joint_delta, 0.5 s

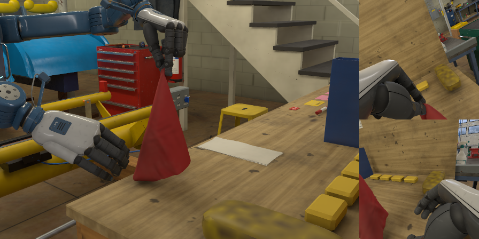R joints 89 103 -108 132 23 -34 118, 604 -493 997, 50 46 -74, 76 -64 11, 50, tips 21 31 176, 30 102 178, 6 102 177, -18 103 172, -39 106 155. L joints 94 2 -80 80 66 -53 44, 756 -348 1191, 7 -29 -95, -71 66 -26, 0, tips 18 -58 178, 24 -75 179, 9 -64 89, -15 -61 79, -31 -60 72. Torso joints 379. Camera 681 -1382 1345, 10 96 -28, 99 -11 -1

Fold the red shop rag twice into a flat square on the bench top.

R519487479514464441606500t500500500i500499500m500500500r500500500l500500501 L520485513478519477483500t506475491i503522492m500500500r500500500l501500501
